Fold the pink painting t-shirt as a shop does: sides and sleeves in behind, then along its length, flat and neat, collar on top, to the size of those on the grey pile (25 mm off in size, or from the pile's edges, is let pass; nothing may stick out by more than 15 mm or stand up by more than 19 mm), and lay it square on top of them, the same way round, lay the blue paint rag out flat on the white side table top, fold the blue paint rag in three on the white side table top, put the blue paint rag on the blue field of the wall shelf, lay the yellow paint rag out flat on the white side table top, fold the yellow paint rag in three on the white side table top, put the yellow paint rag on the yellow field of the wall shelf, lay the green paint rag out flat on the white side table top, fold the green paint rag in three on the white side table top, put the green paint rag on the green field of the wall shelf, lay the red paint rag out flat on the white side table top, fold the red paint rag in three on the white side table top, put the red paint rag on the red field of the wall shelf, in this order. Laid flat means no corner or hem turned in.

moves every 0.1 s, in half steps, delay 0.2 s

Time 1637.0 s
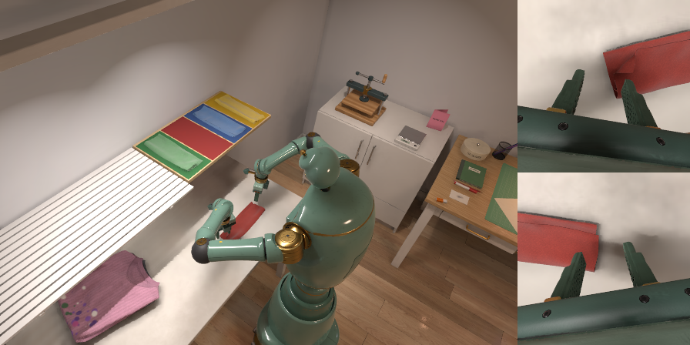C544 R532864575494600499530503595050e596791609 L490864512500600506583497556049e476790441

R510488486503532501500 L510490494499468503500
R510488489503530501500 L510488494499468503500
R506492494503520501500 L512488493499470503500
L512490493499472503500
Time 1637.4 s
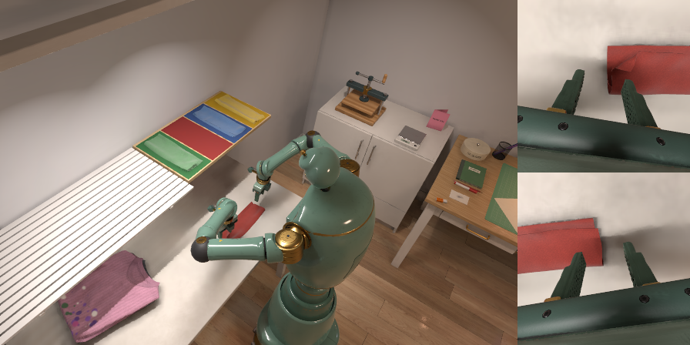C544 R533862573494600503550500587050e595789609 L492862511496600505569498572049e476789441

L507494496498482501500
hold
hold
L502500499500500500500
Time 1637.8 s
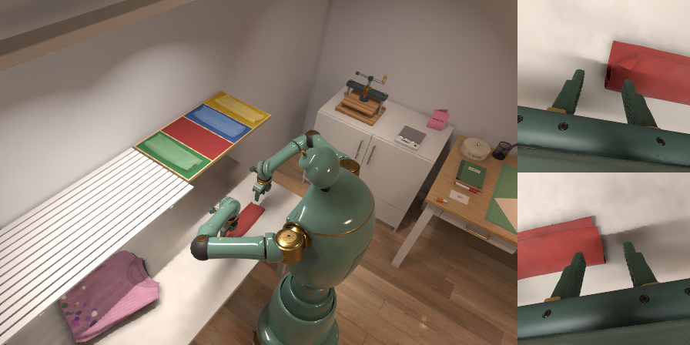C544 R534861572494600504555500584050e594788609 L494861510494600504556500583049e475787442

R502498499
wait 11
R509518476499500498460 L505502504500506500503
R517538452499500498460 L509504506500512500491
R520544445499500498478 L514508510498520501500
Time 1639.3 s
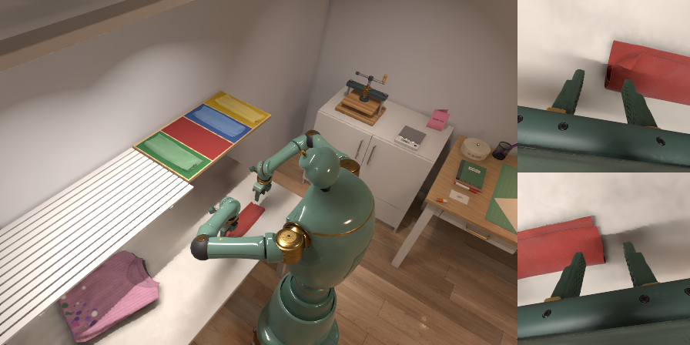C544 R534861572494600504555500584050e595788609 L494861510494600504556500583049e475787442

R519540451497500499500 L517508516497528499491
R514544470 L518510517497530499500
R505544490 L519510519497530499494
R500534500500500500500 L521512518497530499500
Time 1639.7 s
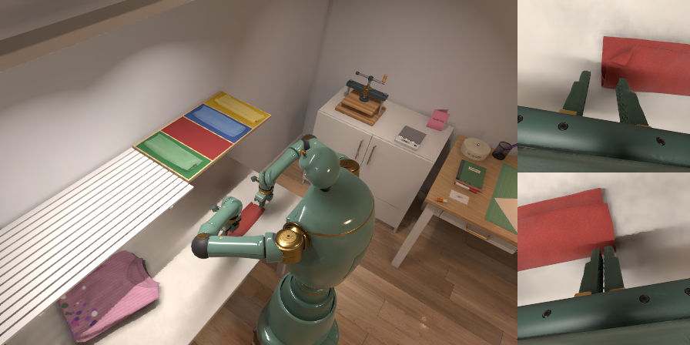C544 R538870562495600503555500584004e591794607 L496863512495600503568501574035e476788445

R501522502 L519510516497530499494
R503510501500500500497 L521510515497532499500
R502496499 L522510517499530498495
R499472498500500500507 L521510518499530498500
